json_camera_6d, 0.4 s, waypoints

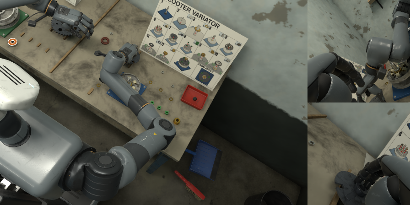R -128 -217 1243, -6 21 98, 53 -82 21, 49, tips 18 17 123, 27 82 125, 6 83 124, -14 43 56. L -289 -278 1072, 37 48 80, -89 -5 44, 31, tips 17 -23 123, 26 -70 124, 6 -71 125, -15 -71 121. Base. Camera 1106, 17 -38 -91
{"right": {"position": [-0.128, -0.217, 1.243], "rotation": [-0.846, -0.529, 0.064, 0.530, -0.822, 0.208], "gripper": 0.049, "thumb": [0.018, 0.017, 0.123], "index": [0.027, 0.082, 0.125], "middle": [0.006, 0.083, 0.124], "ring": [-0.014, 0.043, 0.056]}, "left": {"position": [-0.289, -0.278, 1.072], "rotation": [-0.248, 0.878, -0.408, -0.895, -0.046, 0.444], "gripper": 0.031, "thumb": [0.017, -0.023, 0.123], "index": [0.026, -0.070, 0.124], "middle": [0.006, -0.071, 0.125], "ring": [-0.015, -0.071, 0.121]}, "base": [0.000, 0.000, 0.000]}

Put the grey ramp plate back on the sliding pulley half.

{"right": {"position": [-0.128, -0.218, 1.239], "rotation": [-0.844, -0.533, 0.055, 0.533, -0.824, 0.195], "gripper": 0.035, "thumb": [0.019, 0.031, 0.121], "index": [0.026, 0.073, 0.124], "middle": [0.006, 0.072, 0.122], "ring": [-0.013, 0.042, 0.057]}, "left": {"position": [-0.289, -0.278, 1.072], "rotation": [-0.248, 0.878, -0.408, -0.895, -0.046, 0.444], "gripper": 0.031, "thumb": [0.017, -0.023, 0.124], "index": [0.026, -0.070, 0.124], "middle": [0.006, -0.070, 0.125], "ring": [-0.015, -0.071, 0.121]}, "base": [0.000, 0.000, 0.000]}
